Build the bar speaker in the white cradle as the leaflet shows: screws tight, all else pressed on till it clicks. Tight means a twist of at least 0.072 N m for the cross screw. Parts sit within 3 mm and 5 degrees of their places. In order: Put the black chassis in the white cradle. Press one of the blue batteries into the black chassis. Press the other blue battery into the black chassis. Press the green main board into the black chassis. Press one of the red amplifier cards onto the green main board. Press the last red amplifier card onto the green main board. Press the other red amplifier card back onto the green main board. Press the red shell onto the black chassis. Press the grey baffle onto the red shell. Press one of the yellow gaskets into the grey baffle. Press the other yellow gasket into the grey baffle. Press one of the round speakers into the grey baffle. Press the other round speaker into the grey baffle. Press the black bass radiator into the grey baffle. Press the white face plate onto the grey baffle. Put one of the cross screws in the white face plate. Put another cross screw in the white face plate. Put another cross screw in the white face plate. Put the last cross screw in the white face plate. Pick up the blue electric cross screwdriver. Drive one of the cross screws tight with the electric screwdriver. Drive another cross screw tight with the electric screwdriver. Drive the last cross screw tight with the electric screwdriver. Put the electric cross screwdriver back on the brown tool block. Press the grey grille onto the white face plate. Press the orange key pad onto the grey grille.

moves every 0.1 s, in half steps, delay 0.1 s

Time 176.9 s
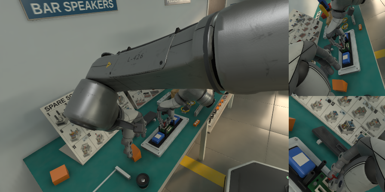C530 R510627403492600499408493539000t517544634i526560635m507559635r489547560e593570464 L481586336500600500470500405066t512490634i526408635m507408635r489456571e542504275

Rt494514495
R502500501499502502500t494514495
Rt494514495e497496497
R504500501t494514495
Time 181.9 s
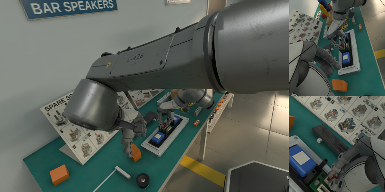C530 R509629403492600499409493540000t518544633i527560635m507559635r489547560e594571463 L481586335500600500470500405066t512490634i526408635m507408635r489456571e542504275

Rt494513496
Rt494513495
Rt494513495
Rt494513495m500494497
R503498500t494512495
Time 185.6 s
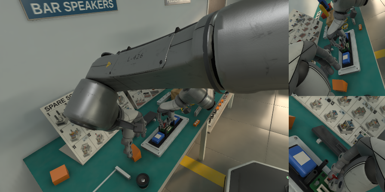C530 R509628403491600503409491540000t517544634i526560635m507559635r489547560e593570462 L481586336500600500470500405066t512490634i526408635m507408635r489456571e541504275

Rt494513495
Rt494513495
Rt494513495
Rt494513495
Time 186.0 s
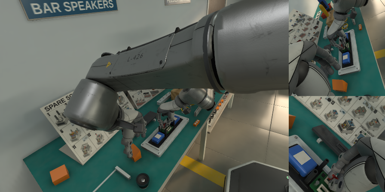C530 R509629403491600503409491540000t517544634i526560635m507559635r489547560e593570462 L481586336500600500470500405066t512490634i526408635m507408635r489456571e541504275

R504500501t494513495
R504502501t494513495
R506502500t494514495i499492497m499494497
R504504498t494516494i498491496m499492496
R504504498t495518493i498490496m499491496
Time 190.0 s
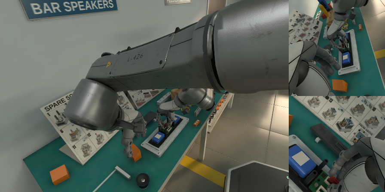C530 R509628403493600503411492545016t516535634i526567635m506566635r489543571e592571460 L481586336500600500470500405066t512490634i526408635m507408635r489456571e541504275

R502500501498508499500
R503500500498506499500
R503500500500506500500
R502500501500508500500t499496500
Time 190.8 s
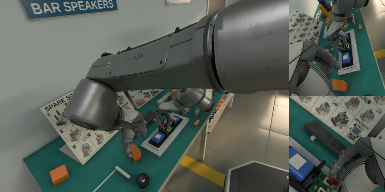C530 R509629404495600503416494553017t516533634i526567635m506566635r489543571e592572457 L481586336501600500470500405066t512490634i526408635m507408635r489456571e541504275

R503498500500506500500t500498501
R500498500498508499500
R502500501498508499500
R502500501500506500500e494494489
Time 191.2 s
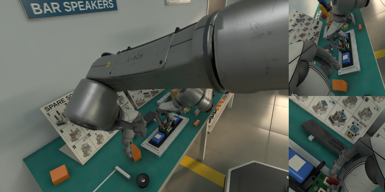C530 R509629404496600502419495558017t516533634i526567635m506566635r489543571e592572455 L481586336500600500470500405066t512490634i526408635m507408635r489456571e541504275

R502498501501506498500t500499500
R502498501500508497500
R502498501498506499500
R503498500500504500500
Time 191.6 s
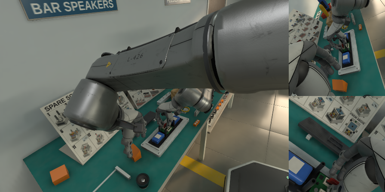C530 R509629404498600502422497562017t516533634i526567635m506566635r489543571e591571453 L481586335500600500470500405066t512490634i526408635m507408635r489456571e541504275

hold
Rt500501500
R502498501
hold
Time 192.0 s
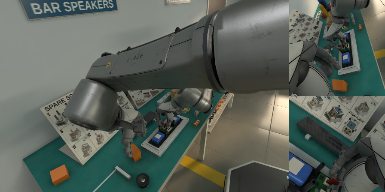C530 R509629404498600503422497563016t516534634i526567635m506566635r489543571e591571453 L481586336500600500470500405066t512490634i526408635m507408635r489456571e541504275

hold
R503500503
R503502503
R503504503
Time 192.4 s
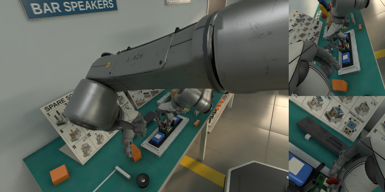C530 R509629404498600503422496563016t516535634i526567635m506566635r489543571e591571453 L481586336500600500470500405066t512490634i526408635m507408635r489456571e541504275

R503506503
R504508501
R503508500
R503510500
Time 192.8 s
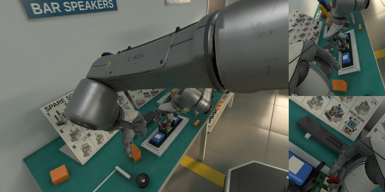C530 R509630404497600503422496563014t516537634i526567635m506566635r489543571e591572452 L481586336500600500470500405066t512490634i526408635m507408635r489456571e541504275

R503514500t499497501
hold
Rt499496501
Rt499495501
hold
Rt499494502
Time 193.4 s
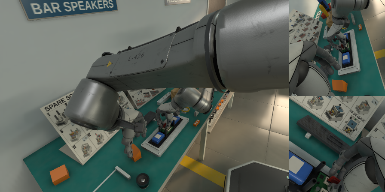C530 R509630404498600502422497563014t516537634i526567635m506566635r489543571e591572452 L481586336500600500470500405066t512490634i526408635m507408635r489456571e541504275

hold
Rt499494502
Rt499493502
R503516500
R503518500t499492502
R504520498
hold
Rt498491502
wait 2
R503516500t498490502
R503512500
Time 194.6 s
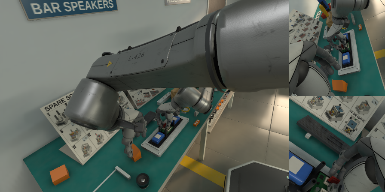C530 R508630404498600502422497563014t516536634i526567635m506566635r489543571e591572452 L481586336500600500470500405066t512490634i526408635m507408635r489456571e541504275

R504506498t498489502
R504500498
R505496497
R505490497
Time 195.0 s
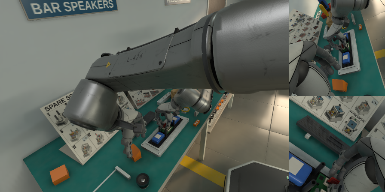C530 R508630404498600502422497563016t516535635i526567635m506566635r489543571e591572452 L481587336501600500470500405066t512490634i526408635m507408635r489456571e541504275

R508488497t498490501
R511490496
Rt499492501
R504496498t500502500
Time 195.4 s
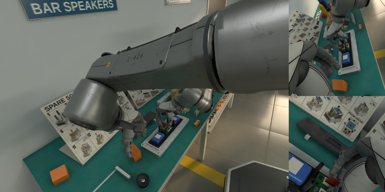C530 R509628404497600503422496563025t514526636i526567635m506566635r489543571e591572453 L481586335500600500470500405066t512490634i526408635m507408635r489456571e542504275

Rt501508499
hold
Rt501506499i500498500
Rt501507499i500495500m501496500
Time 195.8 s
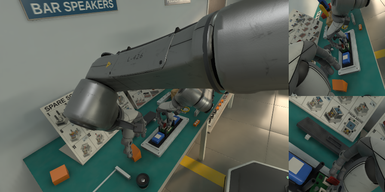C530 R509628403498600503422496563017t516533635i526567635m506566635r489543571e591572453 L481586335501600500470500405066t512490634i526408635m507408635r489456571e542504275

R503500500t501506500
Ri499495500m500496500
Rt501504500i499495500m500496500
Rt501505500i500495500m500496500
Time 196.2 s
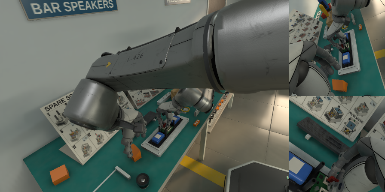C530 R509628403498600503422496563005t517540635i526561636m507561635r489543571e591572453 L481586336500600500470500405066t512490634i526408635m507408635r489456571e541504275

Rt501505500i500499500m500496500
Rt500502499i500497499m500499500
Rt501506497i499495498m499498498r500500498
Rt501508497i499494498m499496498r500500497
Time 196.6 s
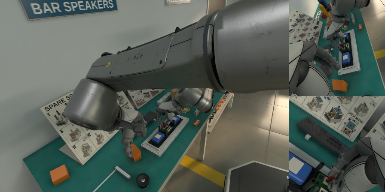C530 R509628403498600503422496563003t517541634i526560636m507560635r489543571e591572453 L481586336500600500470500405066t512490634i526408635m507408635r489456571e541504275

Rt501508497r500500497
Rt501508498r500500497
Rt500508498m500496498r500500497
Rt500505498i499497499m500497498r500500497
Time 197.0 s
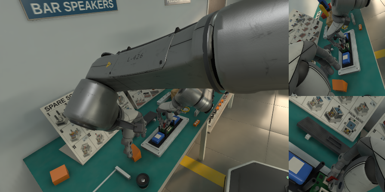C530 R509628403498600503422496563001t517542634i526558635m506560635r489543566e591572453 L481586336500600500470500405066t512490634i526408635m507408635r489456571e541504275

Rt500505498r500500497
Rt500505498m500497499r500501498
Rt500506498
Rt500506499i499498499r500502499
Rt500506498
Rt500506498
Rt500505498
Rt499505498
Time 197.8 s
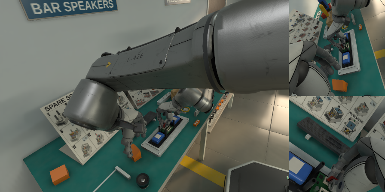C530 R509628404498600503422496563002t517541634i525558635m507560635r489546563e591572453 L481586335501600500470500405066t512490634i526408635m507408635r489456571e542504275

R503496503t499505498
Rt499505499
R503494500t499506499
R503492500t499506499
Rt499506498
Rt499506498m500497498
Rt499506498
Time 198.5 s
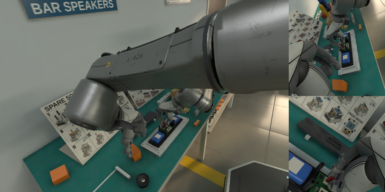C530 R509628403498600503422496563002t517541634i525558635m507560635r489546563e591572453 L481586336501600500470500405066t512490634i526408635m507408635r489456571e542504275

Rt499507498m500496498
Rt499508497i500497499r500500499
Rt499508497
Rt499508497r499501498
Rt499508497
R503498503t499508498
R503500503t499508498
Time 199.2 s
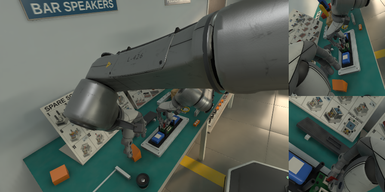C530 R509628404498600503422496563001t517542634i526558635m507560635r488547561e591572453 L481586336500600500470500405066t512490634i526408635m507408635r489456571e542504275

R503500503t498505499i500498500
R504500501t498505498r501499501
Rt498505498
Rt498505498i499498499r500499502
Rt498506498
Rt499505498m500497498
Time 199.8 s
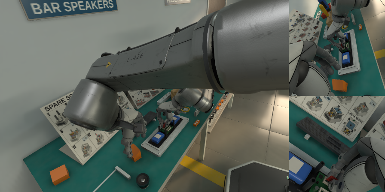C530 R509628404498600503422496563001t517542634i526558636m507560635r489545563e591572453 L481586335501600500470500405066t512490634i526408635m507408635r489456571e541504275

Rt500502500i500499500m500499500r500500499
Rt500499500i501500500m500501500
Ri500501500
Rt500499500i500501500m500501500
Rt500499500i500501500m500501500
Rt499497500i500503500m500503500
Rt499494500i500507500m500505500r501499503
Rt499495500r500499506
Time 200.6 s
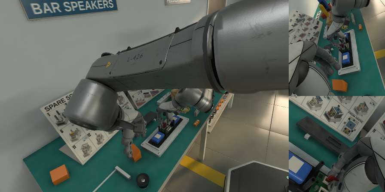C530 R509628404498600503422496563008t517539634i526561636m507563635r489545562e591572453 L481586336500600500470500405066t512490634i526408635m507408635r489456571e541504275

Ri499504500r500499506
Rr500499506
hold
hold
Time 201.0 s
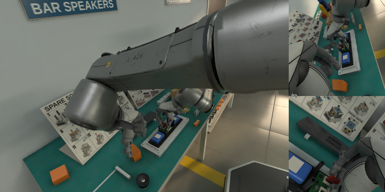C530 R509628404498600503422496563016t516535634i525567636m507567635r489543570e591572453 L481586336500600500470500405066t512490634i526408635m507408635r489456571e541504275

Rr500500501
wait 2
R503490500
R502484501t500499500m500501500
R502480501e492488501
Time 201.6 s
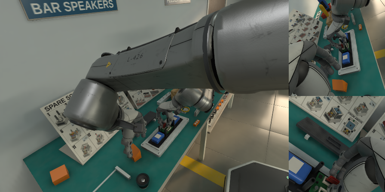C530 R509626404498600503422496563017t516534634i525567636m507567635r489543571e591571453 L481586336500600500470500405066t512490634i526408635m507408635r489456571e541504275

R503478500i500501500e492486501
R503480500
R503482500
hold
